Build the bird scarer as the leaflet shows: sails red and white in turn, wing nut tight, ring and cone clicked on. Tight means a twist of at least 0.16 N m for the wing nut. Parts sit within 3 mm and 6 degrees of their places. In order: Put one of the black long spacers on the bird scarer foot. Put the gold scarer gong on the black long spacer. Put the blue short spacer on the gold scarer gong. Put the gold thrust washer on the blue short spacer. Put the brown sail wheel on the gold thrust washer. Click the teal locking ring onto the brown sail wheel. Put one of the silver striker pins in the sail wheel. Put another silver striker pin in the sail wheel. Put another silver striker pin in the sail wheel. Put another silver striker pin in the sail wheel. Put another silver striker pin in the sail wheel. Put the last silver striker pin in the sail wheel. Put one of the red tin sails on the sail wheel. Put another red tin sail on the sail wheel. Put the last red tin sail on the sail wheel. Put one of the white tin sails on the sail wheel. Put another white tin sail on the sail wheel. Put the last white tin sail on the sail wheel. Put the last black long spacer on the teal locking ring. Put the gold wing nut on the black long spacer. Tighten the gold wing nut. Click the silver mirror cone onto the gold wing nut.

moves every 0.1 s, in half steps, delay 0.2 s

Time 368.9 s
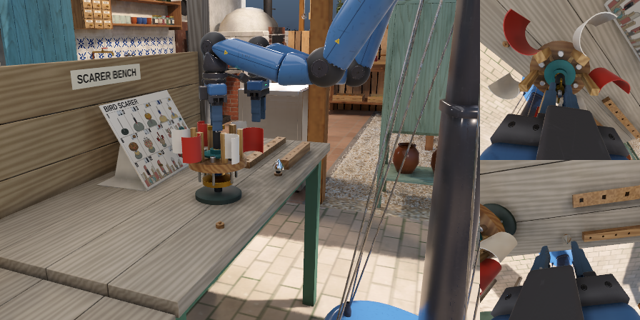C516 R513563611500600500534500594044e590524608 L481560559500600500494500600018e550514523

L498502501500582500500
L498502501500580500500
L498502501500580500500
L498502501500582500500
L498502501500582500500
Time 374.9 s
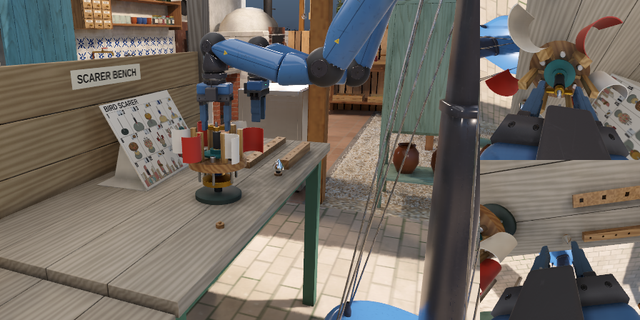C516 R513563611500600500534500594044e590524608 L480560559500600500400500502057e550514523

L502498499500406500500
L502498499500416500500
L500500500500438500500
L500500500500460500500
L500500500500480500500
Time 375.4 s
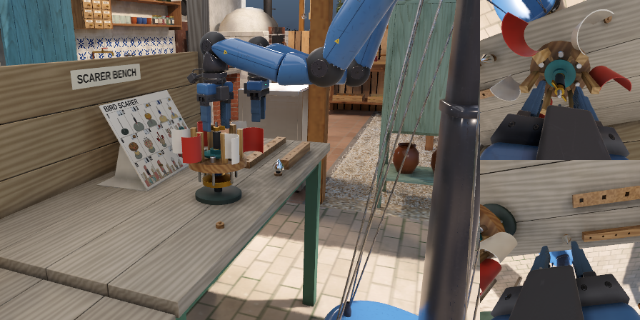C516 R513563611500600500534500594044e590524608 L480560559500600500430500429057e550514523

L500500500500494500500
hold
L501498502500500500460
L503498501500500500460
L502500499501500502460
hold
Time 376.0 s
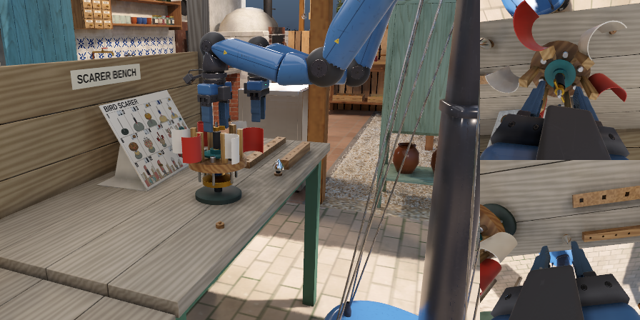C516 R513563611500600500534500594044e590524608 L480560559500600500437500422057e550514523

hold
hold
L498498501500500500463
hold
hold
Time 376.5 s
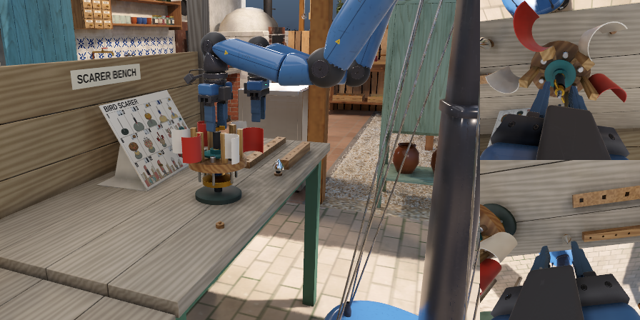C516 R513563611500600500534500594044e590524608 L480560559500600500437500422024e550514522

hold
hold
hold
hold
hold
